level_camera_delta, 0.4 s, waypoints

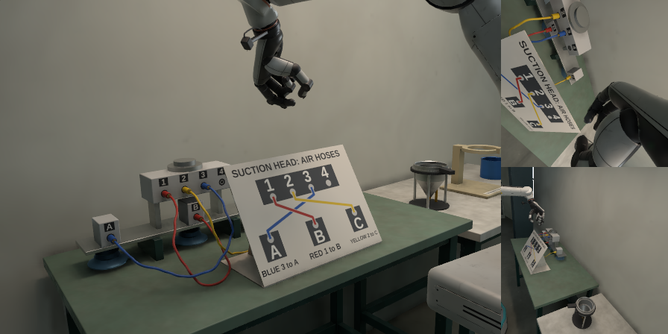R 126 79 1140, 72 69 8, -50 43 75, 15, tips 24 41 155, 25 93 157, 9 62 105, -14 57 94, -30 55 84. Base. Camera 490, -1 21 98, 100 4 0

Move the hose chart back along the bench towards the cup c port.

done
